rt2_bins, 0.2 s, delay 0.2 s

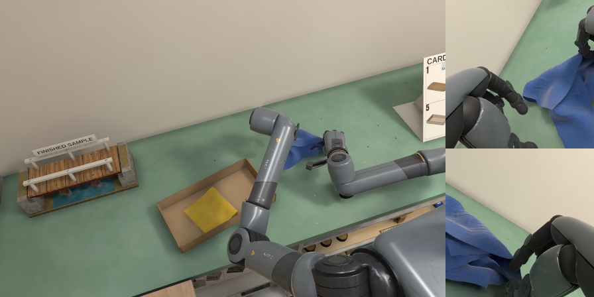R 579 -126 28, 40 -24 -88, 75 -47 47, 2, tips 17 33 124, 25 60 125, 6 44 75, -13 40 66. L 636 45 99, 2 -2 -100, -71 71 -3, 22, tips 17 -20 123, 26 -73 125, 6 -44 75, -13 -40 67. Camera -50 464 1027, 60 -19 -77, -38 -92 -7

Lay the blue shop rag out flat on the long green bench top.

0 130 128 127 128 128 128 254 128 130 128 127 126 128 128 128 128 128 128 128 128 128 128 128 128 128 196 128 128 128 128 128 128 128 128 128 128 128 128
